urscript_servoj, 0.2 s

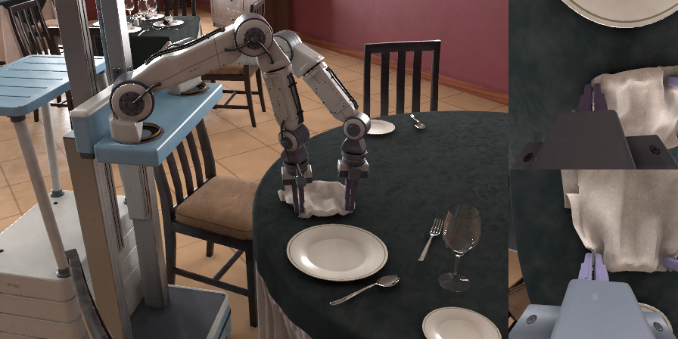R joints -21 60 107 46 12 -127, 662 2 24, 3 16 -99, 97 24 7, 3. L joints -14 74 64 6 44 -67, 802 39 24, -4 -6 -100, -97 -24 5, 3. Torso joints 765. Camera 914 -1396 839, -24 87 -44, 97 25 -4
servoj([-0.3731, 1.0449, 1.8676, 0.7953, 0.2025, -2.2217]) # right
rq_move(244) # right
servoj([-0.2413, 1.2992, 1.1098, 0.1008, 0.7601, -1.1627]) # left
rq_move(246) # left
set_torso([0.765])

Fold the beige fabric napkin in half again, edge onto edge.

servoj([-0.3749, 0.9622, 1.9170, 0.6866, 0.2293, -2.1172]) # right
rq_move(255) # right
servoj([-0.2384, 1.2376, 1.1340, 0.0973, 0.7988, -1.1606]) # left
rq_move(238) # left
